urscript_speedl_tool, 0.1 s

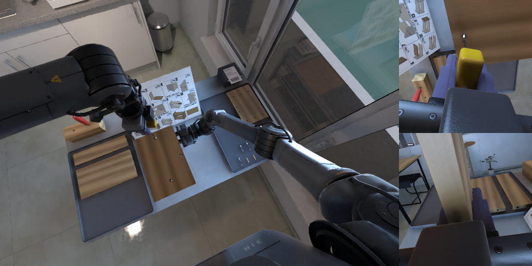R -159 756 212, -92 -1 -40, -40 0 92, 20. L -174 520 201, 0 100 0, 7 0 -100, 26. Base. Camera 963, 0 94 33, 100 0 0

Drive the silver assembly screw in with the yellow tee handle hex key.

speedl(in_tool([0.000, 0.000, 0.000, 0.00, 0.00, 0.00]), a=5) # right
rq_move(254) # right
speedl(in_tool([0.000, 0.000, 0.000, 0.00, 0.00, 0.00]), a=5) # left
rq_move(255) # left
set_base([0.000, 0.000, 0.00])
